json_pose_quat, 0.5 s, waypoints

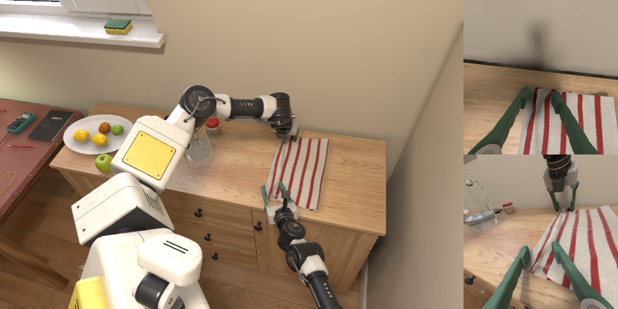R 592 351 21, 30 89 -33, 95 -32 0, 49. L 789 542 23, 35 32 -88, 67 -74 0, 50. Camera 238 -212 1038, 23 60 -77, 87 -47 -11
{"right": {"position": [0.592, 0.351, 0.021], "rotation": [0.337, -0.664, -0.474, -0.470], "gripper": 0.049}, "left": {"position": [0.789, 0.542, 0.023], "rotation": [0.089, -0.905, -0.347, -0.228], "gripper": 0.050}}

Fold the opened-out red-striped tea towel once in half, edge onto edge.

{"right": {"position": [0.592, 0.351, 0.019], "rotation": [0.337, -0.665, -0.474, -0.468]}, "left": {"position": [0.788, 0.542, 0.022], "rotation": [0.089, -0.905, -0.347, -0.229], "gripper": 0.001}}
